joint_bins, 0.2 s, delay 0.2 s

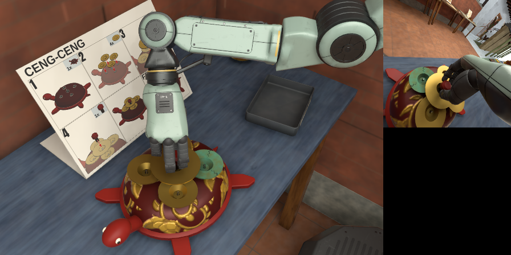R joints -23 46 45 36 -99 -100, 601 348 129, 1 0 -100, -60 80 0, 24, tips 20 34 148, 32 77 150, 8 77 149, -14 51 67. Torso joints 747. Camera 298 768 741, 37 -60 -71, -85 -53 0

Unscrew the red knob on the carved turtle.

128 132 119 127 129 122 56 128 121 130 129 132 129 128 132 129 128 128 128 128
